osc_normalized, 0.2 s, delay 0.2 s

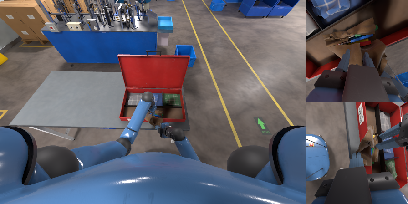R 343 -33 921, 44 47 -76, 86 3 52, 2. L 467 17 916, 0 -7 -100, -62 -79 5, 42. Base. Head 0 58. Camera 99 0 1671, 53 0 -85, 0 -100 0

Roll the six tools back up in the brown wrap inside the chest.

[0.000, 0.000, 0.000, 0.000, 0.000, 0.000, 1.00, 0.006, -0.002, -0.033, 0.024, 0.012, 0.136, 0.03, 0.000, 0.000, 0.000, 0.000, 0.000]
